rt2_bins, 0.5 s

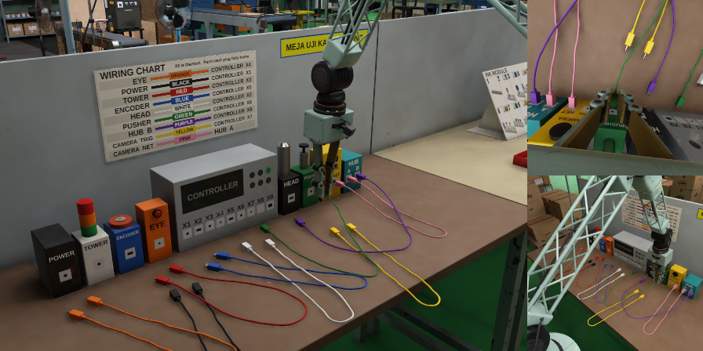R 41 -797 927, 0 -6 -100, 100 0 0, 15. Base. Camera 1041 232 1540, -56 -74 -37, -79 61 -2

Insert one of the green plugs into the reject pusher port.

0 128 123 125 128 128 128 255 128 128 128
